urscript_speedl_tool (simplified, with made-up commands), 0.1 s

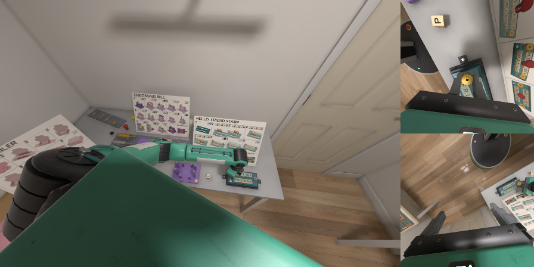R 528 333 36, 0 100 0, -88 0 48, 110. L 182 770 299, 0 100 0, 61 0 79, 25. Base. Head 29 52. Camera 827, 0 78 62, 100 0 0

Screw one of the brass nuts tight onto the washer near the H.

right: speedl(in_tool([0.000, 0.000, 0.000, 0.00, 0.00, 0.00]), a=5)
right: rq_move(0)
left: speedl(in_tool([-0.003, -0.002, -0.010, -0.05, 0.05, 1.91]), a=5)
left: rq_move(255)
set_base([0.000, 0.000, 0.00])
set_head([0.00, 0.00])
